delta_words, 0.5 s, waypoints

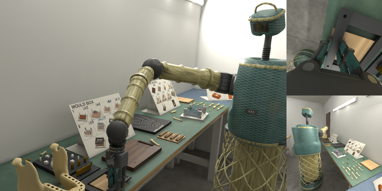R -87 596 933, 0 100 0, -85 0 53, 27. Base. Camera 1487, 1 22 97, 100 -4 0

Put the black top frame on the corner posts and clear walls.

R left 1 up 16 close 27 B500500500
